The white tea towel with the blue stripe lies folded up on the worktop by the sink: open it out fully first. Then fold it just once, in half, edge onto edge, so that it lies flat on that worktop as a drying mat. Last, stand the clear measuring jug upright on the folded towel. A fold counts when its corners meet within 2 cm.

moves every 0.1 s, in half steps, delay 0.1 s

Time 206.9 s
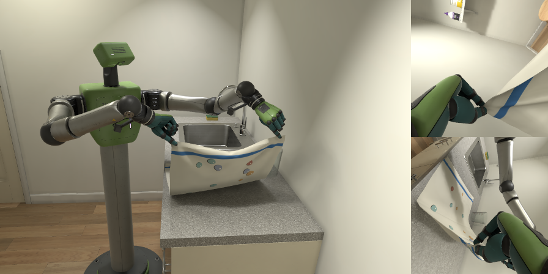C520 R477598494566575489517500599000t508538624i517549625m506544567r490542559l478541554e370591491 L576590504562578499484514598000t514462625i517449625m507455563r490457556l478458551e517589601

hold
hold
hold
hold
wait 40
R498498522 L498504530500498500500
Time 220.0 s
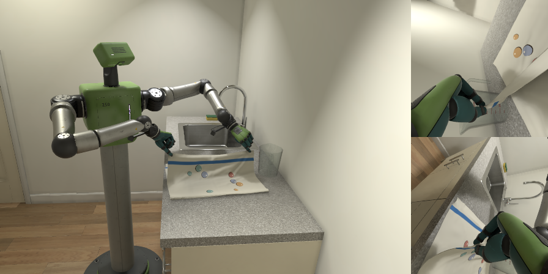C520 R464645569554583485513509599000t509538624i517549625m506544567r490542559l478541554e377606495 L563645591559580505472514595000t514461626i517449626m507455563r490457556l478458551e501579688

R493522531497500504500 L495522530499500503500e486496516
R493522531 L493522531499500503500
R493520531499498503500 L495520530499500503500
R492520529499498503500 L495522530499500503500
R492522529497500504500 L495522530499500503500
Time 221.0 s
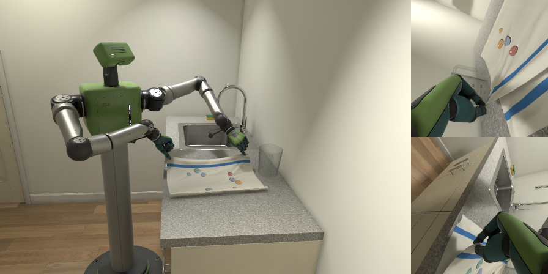C520 R460657585550585483511513598000t509538624i517549625m506544567r490542559l478541554e387612503 L560657608555583504472514595000t514461626i517449626m507455563r490457556l478458551e494577696

R494520528499500503500 L494520528
R496512518 L496512518
L499504507501500502500
R500500500
hold
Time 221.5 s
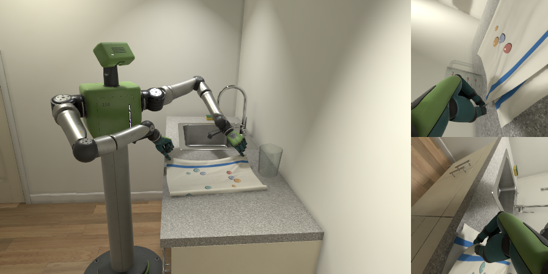C520 R459660590548586482511514598000t509538624i517549625m506544567r490542559l478541554e390614505 L559660612554584504471514595000t514461626i517449626m507455563r490457556l478458551e492577697

hold
hold
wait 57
R498510510498500501500e505518509 L498510510498502501500
R498518517497500504500e507540521 L496518518496502502500
R496520522497500504500e505554527 L496522522495500503500
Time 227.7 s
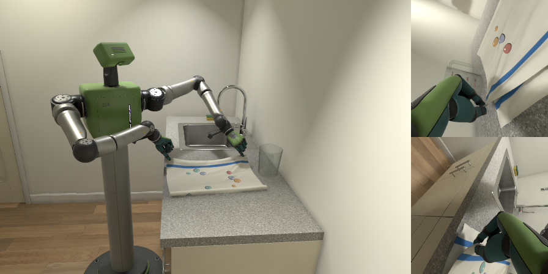C520 R459661591548586482511514598000t509538624i517549625m506544567r490542559l478541554e390616506 L559661613553584503472514595000t514461626i517449626m507455563r490457556l478458551e492578697

R495520521497500504500e503552528 L495522521
R497522520497500504500e505544527 L497522520496500502500
R498520519496502502500e503536523 L498522517496500502500
R498518514e499532521 L497520515
R497516508e496528513 L496518509
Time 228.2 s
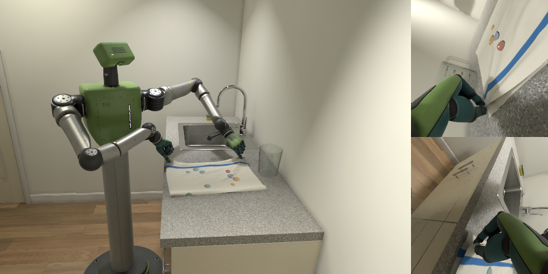C520 R458666596545587479511517598000t509538624i517549625m506544567r490542559l478541554e391628513 L558667618552586500472517594000t514461626i517449626m507455563r490457556l478458551e488582701

R498510505e496518509 L498512505
R499504503
hold
hold
hold
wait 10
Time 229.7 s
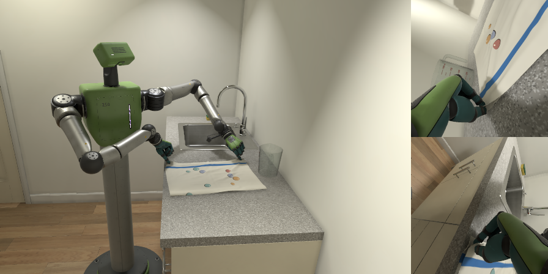C520 R458669597545587479512518598000t509538624i517549625m506544567r490542559l478541554e390632515 L558669620552586500472517594000t514461626i517449626m507455563r490457556l478458551e488584702

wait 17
Rt507508499i501494498
Rt506504499i500499499m500499502r500500502l501500501 Lt502491497i501506498m500501503r500501502l501501502
Rt507496500i499509501m500499505r500499505l500500502 Lt501502499i499495500m500501506r500502505l500501503
Rt506492500i498515501m500500507l501498504 Lt501509499i498487500m500501510r500503507l501502507
Rt506492500i498518501r500499505 Lt501509499i498483501m500500506r500502507l501502506
Ri499512499r500500502l501499503 Li499488498m500500506
Rt500498500i499505499m500500501r500500501l500500502 Li500496499m500500502l500500502
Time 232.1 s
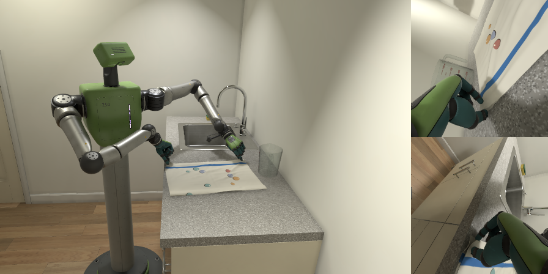C520 R458669597545587479512518598008t515530624i515563626m506544574r490540565l479539558e390632515 L558669620552586500472517594008t515469625i515436626m507456572r490460564l479461558e488584702

Ri499500500 Lt500501500r500500501l500500501
Rt500497500i500502500 Lt500503500i500498500r500500501
R500498504t500497500e499508507 L498496505m500500501
R497492508e501514511 L498490510t500503500i500497500
R496480509t500495500i500505500e506504508 L497480511t500505500i500495500
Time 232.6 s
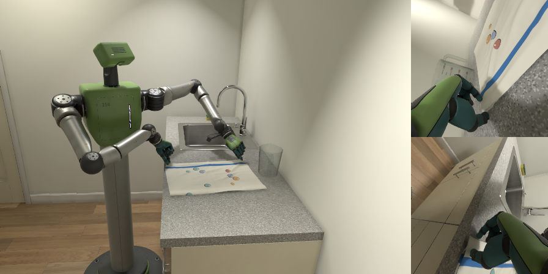C520 R457668598545587479512518598014t515526624i515567625m506544574r490540566l479539560e390634516 L557668621552586500472517594014t515474625i515433625m507456575r490460566l479461559e487583702

R496468505 L497468508
R493462495 L496462505498498501500
R486460487503502501500 L495458498496496502500
R479458473504506500500 L494452492496492505500
R474456462506510499500e472470458 L493448486497490506500
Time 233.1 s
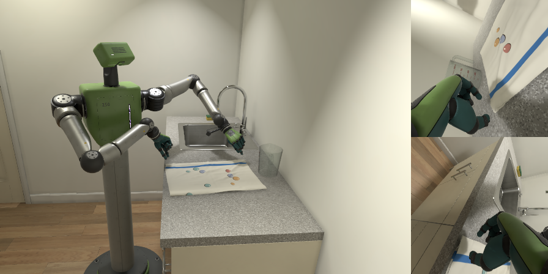C520 R454658596545587480513516598020t515522624i515571625m506544574r490540566l479539560e390630513 L556658621550586500468519593020t515478624i515428625m507456575r490460566l479461559e484574703

R469458457506510499500e467456449 L492448480497488506500
R470458459506510499500e463464454 L492448480494488505500
R470456459506510499500 L491448482494488505500
R472460463506508499500 L492454484494490505500
R484478477504504500500 L496472488497494504500
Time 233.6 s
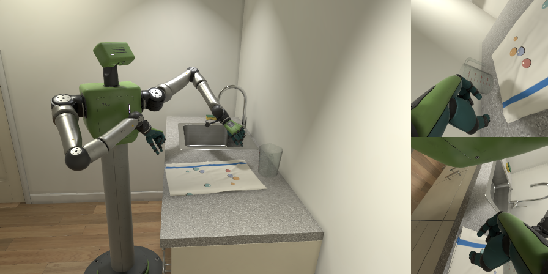C520 R447647586544588481522510597020t515522624i515571625m506544574r490540566l479539560e382623503 L554645617546589501458521588021t515478624i515428625m507456575r490460566l479461559e483565700

R496494493
L500500500
hold
hold
Lt500504501i500494502m499500505
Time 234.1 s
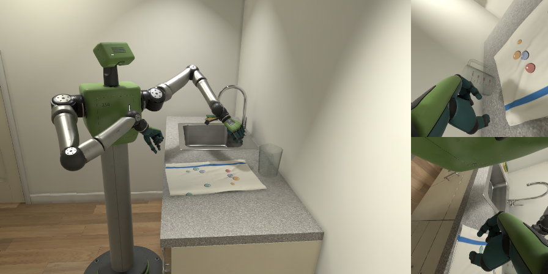C520 R446645584544588482523509597020t515522624i515571625m506544574r490540566l479539560e378622501 L553643616545589501456521588021t515478624i515428625m507456575r490460566l479461559e483562699

Lt500515502i501486502m498496523
Lt500526500i503474500m498474542
Lt500528497i505476498m501451542
Lt500520497m502443526
Li505491498m501468508
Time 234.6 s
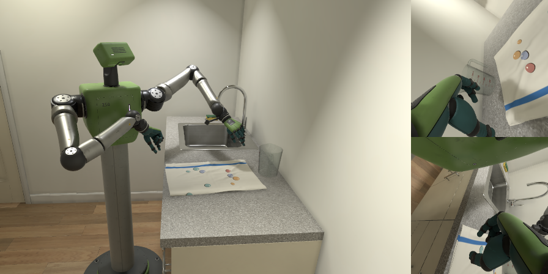C520 R446645584544588482523509597020t515522624i515571625m506544574r490540566l479539560e378622501 L553643616545589501456521588089t515508624i520399625m506411625r490460566l479461559e483562699

Lm500482500
Lm500493499
hold
hold
R479490464505512506500 L515476490491490505500t500491501i500508501m500505500
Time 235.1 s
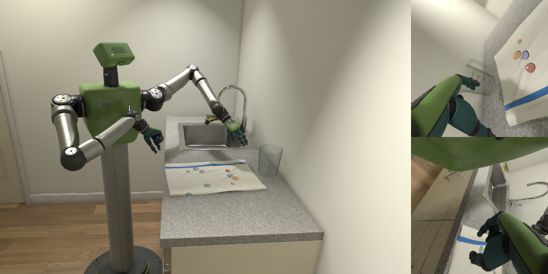C520 R446645584544588482523509597020t515522624i515571625m506544574r490540566l479539560e378622501 L553643616545589501456521588096t515512623i524394624m506394625r490460566l479461559e483562699

R456480428510522511500 L527452479483482506500t500486501i500514501m500511500
R446476413513526511500 L531442473480480508500t500486501i500514501m500512500
R448476417513526511500 L534444474480480508500t500488500i500512500m500512500
R450478416513528511500 L535452473480478508500t500488500i500512500m500512500
R450480416513526511500 L534462471481478507500t500487500i500511500m500512500
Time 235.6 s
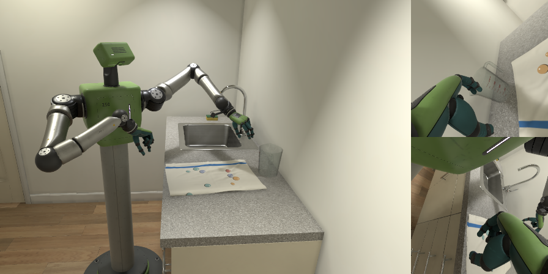C520 R432640563531594483544502590020t515522624i515571625m506544574r490540566l479539560e354619491 L561630609538592493440531574065t515492624i524415626m506411625r490460566l479461559e485559696

R449480414515526512500 L538474469480480506500t500489500i500511500m500512500
R451480413517528511500 L542484467482482505500t500497500i500505500m500511500
R451482413517528511500 L544496464483482506500t500498500i500504500m500505500
R451484413517526511500 L545504461483482506500t500502500i500501500m500500499
R450484411520528512500 L547510460483482506500t500496499i500504499m500501499r500500499l500500499
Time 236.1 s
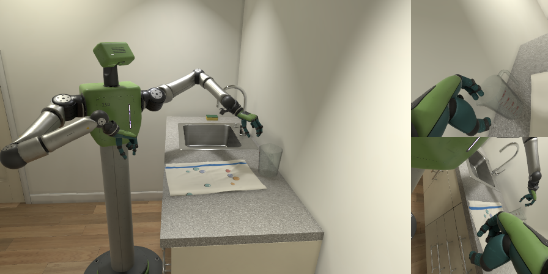C520 R419635542519598491563495577020t515522624i515571625m506544574r490540566l479539560e329616490 L571626600534593485427536558044t515483625i524424626m506424625r490460566l479461559e493567693

R452486417519526510500 L542510463485482506500t500499500i500501500m500502500r500499500l501500500
R469492449511516508500 L527506477t500498500i500501500m500501501
L510502493497496499500t501494499i500503500m500503500r500500499l500500499
Lt500498500i500501500m500501500r500500501l500500501
Lt500501500i500499500l500500501
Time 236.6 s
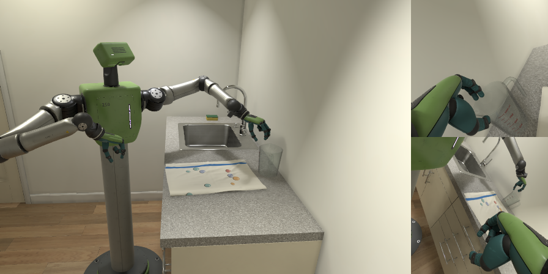C520 R411633529512599499575491566020t515522624i515571625m506544574r490540566l479539560e311613493 L579628594533592480420539546037t515479624i524428625m506426625r490460565l479461559e501576688

L500506500r500500501l500500501
L504524498t500501500
L506544495
L504550495
L502546499
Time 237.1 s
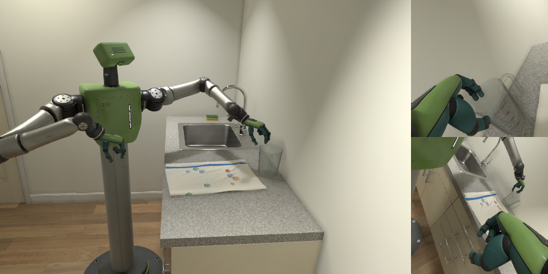C520 R411633529512599499575492566020t515522624i515571625m506544574r490540566l479539560e312613493 L579636593533592480420539547040t515481624i524426625m506426625r490460566l478461560e503578686

L501540502
L500538500
L500524500
hold
L500500500
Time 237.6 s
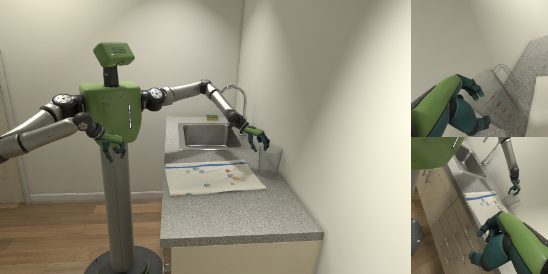C520 R411633529512599499575492566020t515522624i515571625m506544574r490540566l479539560e312613493 L579643593533592480420539547040t515481624i524426625m506426625r490460566l478461560e504580685

hold
Lt500497500i500503500m500502500
Lt500495500i500505500m500504500
Lm500504500
Lt500496500i500505500m500504500
Lt500497500i500505500m500504500
Lt500497500i500505500m500504500
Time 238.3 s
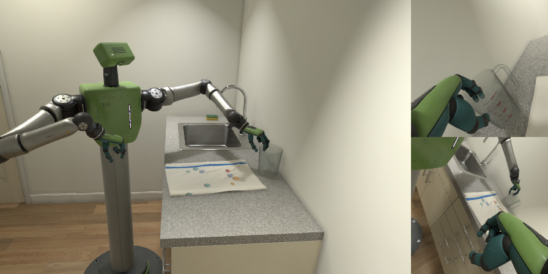C520 R411633529512599499575492566020t515522624i515571625m506544574r490540566l479539560e312613493 L579643593533592480420539547029t515475624i524432625m506431625r490460566l478461560e504580685

Lt500497500i500505500m500504500
Lt500497500i500505500m500504500
Lt500496500i500505500m500504500
Lt500496500i500505500m500504500
Lt500496500i500505500m500504500
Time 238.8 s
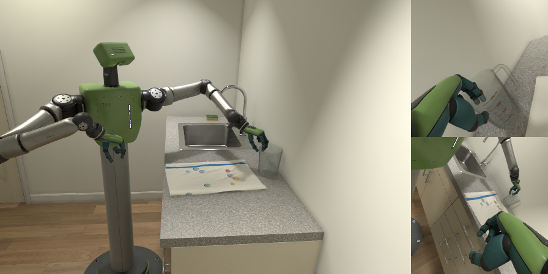C520 R411633529512599499575492566020t515522624i515571625m506544574r490540566l479539560e312613493 L579643593533592480420539547017t515470624i524440625m506437625r490460566l478461560e504580685

Lt500496500i500505500m500505500
Lt499496500i500505500m500505500
Lt499496500i500506500m500505500
Lt500496500m500505500
Lt500496500i500502499m500505500
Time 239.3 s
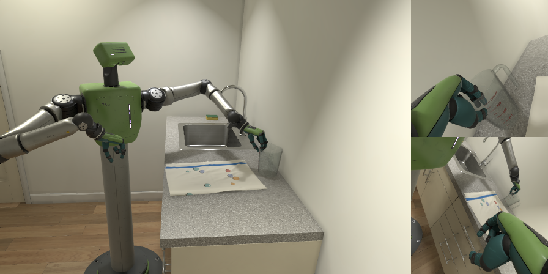C520 R411633529512599499575492566020t515522624i515571625m506544574r490540566l479539560e312613493 L579643593533592480420539547004t515465624i524447626m506445625r490460566l478461560e504580685

Lt501494498i499506498m500503499
Lt503478491i497512495m499509494r500500497l500500498
Lt505465482i494519491m498516489l501500497
Lt506461478i493520490m498517489r500500497
Li493520490m498518489r500500497l501499497
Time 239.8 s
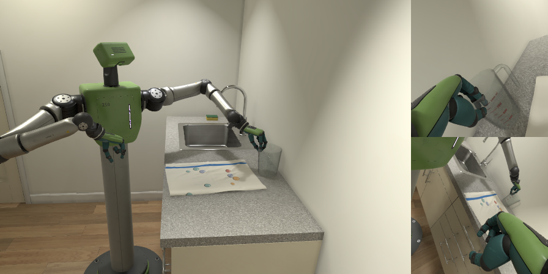C520 R411633529512599499575492566020t515522624i515571625m506544574r490540566l479539560e312613493 L579643593533592480420539547000t514462624i525450625m507447624r490460564l479461558e504580685

Lr500500497
Lr500500497l500500498
Lr500500497l500500498
hold
L500496500r500499497l500499498
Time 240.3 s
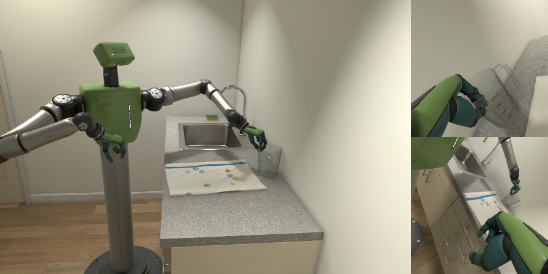C520 R411633529512599499575492566020t515522624i515571625m506544574r490540566l479539560e312613493 L579643593533592480420539547000t514462623i524450625m506447625r490460559l479460554e504580685

L498480501
L496462500
L496452500t508463479r500499499l500499498
L496454500
L497470499
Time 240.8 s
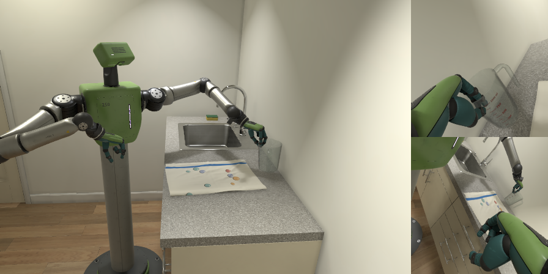C520 R411633529512599499575492566020t515522624i515571625m506544574r490540566l479539560e312613493 L579635593533592480420539547000t514462623i524450625m506447625r490459557l478459552e503578686

Lr499499499
hold
hold
L465498493500512500500
L430498487500524500500
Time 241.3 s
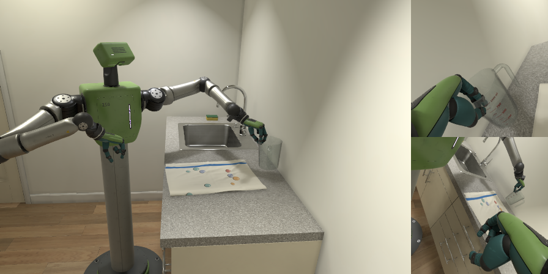C520 R411633529512599499575492566020t515522624i515571625m506544574r490540566l479539560e312613493 L578633593533592480421539547000t514462623i524450625m506447625r490458556l478458551e502577687

L416496485500530500500
L416498485500530500500
L417498482501528502500e474480520
L414496481501528502500
L415498483501530502500
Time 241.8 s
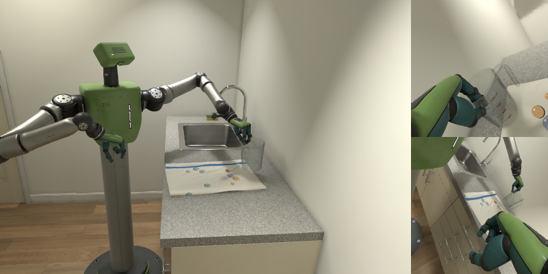C520 R411633529512599499575492566020t515522624i515571625m506544574r490540566l479539560e312613493 L555632588526593473436538567000t514462623i524450625m506447625r490458556l478458551e495571692

L416500485501530502500
L417498482501530502500
L417498482501530502500
L419500483501530502500
L425504485498528501500
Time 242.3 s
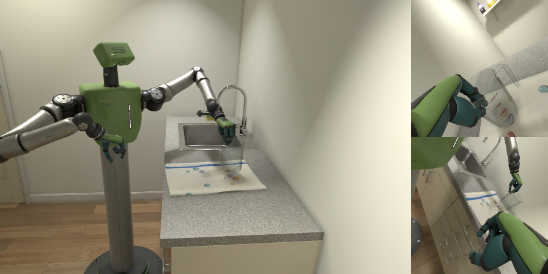C520 R411633529512599499575492566020t515522624i515571625m506544574r490540566l479539560e312613493 L529632583516593468458536583000t514462623i524450625m506447625r490458556l478458551e490562694

L443518489498518501500
L464530492501508502500
L481534494
L489532497
L496524500t509463479r500499500
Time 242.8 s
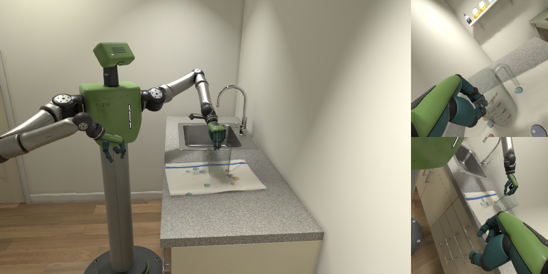C520 R411633529512599499575492566020t515522624i515571625m506544574r490540566l479539560e312613493 L520638581513593467465536587000t514462623i524450625m506447625r490458556l478458551e491567695

L498518501
L500510500
hold
hold
hold
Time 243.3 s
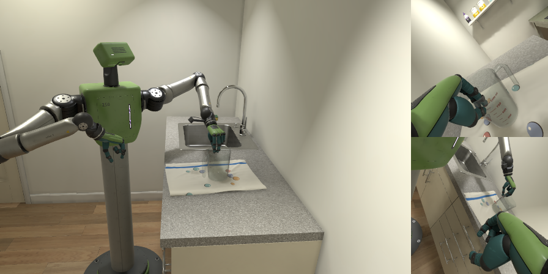C520 R411633529512599499575492566020t515522624i515571625m506544574r490540566l479539560e312613493 L520642581513593467465536587000t514462623i524450625m506447625r490457556l478458551e492572695

L500500500
L500502500
L500502500
Lt507471486i495515493m499514492
L500500500t502489497i499505498m500505498
Lt500501500i499499500m501500500
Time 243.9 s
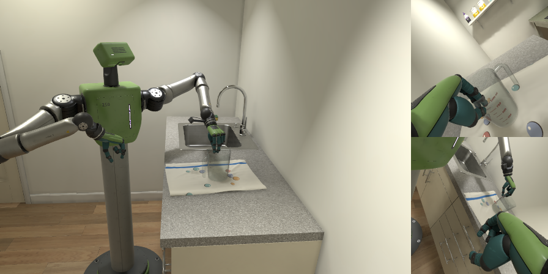C520 R411633529512599499575492566020t515522624i515571625m506544574r490540566l479539560e312613493 L520642581513593467465536587000t514462624i525450625m505447625r490457556l478458551e492572696

Li497498501m501499500
Lt500501500i499498500m500498500
Lt500501499i500498499m500498499
Lt500505500i500493500m500494500r500501501l500501501
Lt501511500i500485499m500489500r500500503
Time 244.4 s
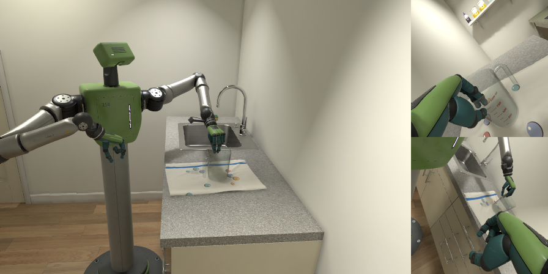C520 R411633529512599499575492566020t515522624i515571625m506544574r490540566l479539560e312613493 L520642581513593467465536587004t514465624i524447626m506445625r490457556l478458551e492572696

Lt501515501i500482500m500485501r500501504l501502505
Lt501509500r500503505l501501504
Lt500504500m500494500r500502506l501502504
Ll501501503
L500496500r500499503
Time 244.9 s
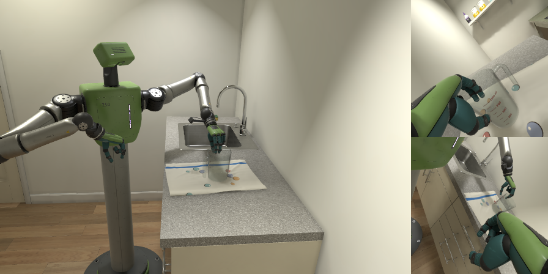C520 R411633529512599499575492566020t515522624i515571625m506544574r490540566l479539560e312613493 L520642581513593467465536587035t515478624i524428625m506429625r490460562l479461556e492572696

L500476500r500500502l500500502
L500452500
L500440500l500500501
L501440502l500499501
L508442507
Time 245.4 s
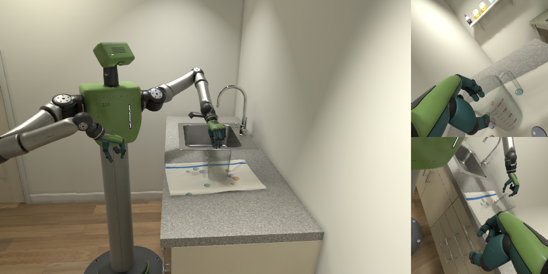C520 R411633529512599499575492566020t515522624i515571625m506544574r490540566l479539560e312613493 L520632581513593467465536587036t515478624i524428625m506428625r490460566l478461559e488559694

L517446516501500502500
L532450526504498503500
L545454535505498502500
L552458539508498503500
L552458540508498503500e461410416
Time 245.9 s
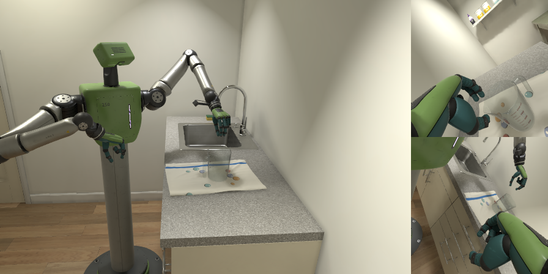C520 R411633529512599499575492566020t515522624i515571625m506544574r490540566l479539560e312613493 L528619588512595470464532587036t515478624i524428625m506428625r490460566l478461559e476528678

L552458540506498503500e471446443
L549462542506498503500e483476475
L533476528505498502500e493492495
hold
hold
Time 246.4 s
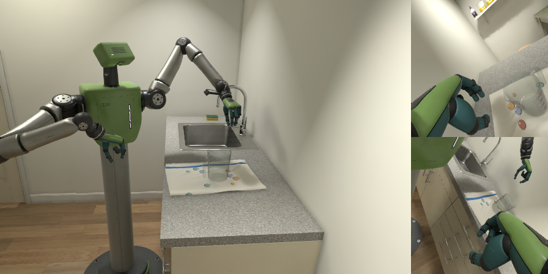C520 R411633529512599499575492566020t515522624i515571625m506544574r490540566l479539560e312613493 L539610597510597476462526589036t515478624i524428625m506428625r490460566l478461559e471521671

hold
hold
hold
hold
hold
